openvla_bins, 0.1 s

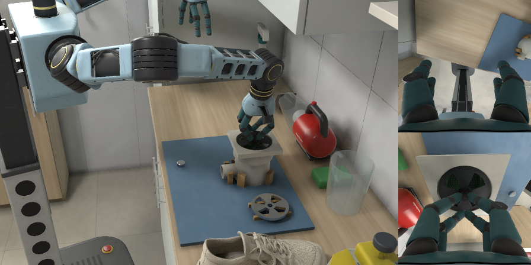R 150 -2 1211, -5 73 68, -99 7 -15, 6, tips 19 -11 130, 19 12 131, -19 5 130, -19 -6 130. L -15 -340 1391, 0 85 53, 43 48 -77, 112, tips 19 66 131, 19 -66 131, -19 -66 131, -19 66 131. Camera 790, 0 -85 -53

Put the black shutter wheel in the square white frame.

128 129 128 128 127 127 0 128 128 128 128 128 128 128 128 128 128 128 128 128 128 128 128 128 128 255 128 128 128 128 128 128 128 128 128 128 128 128
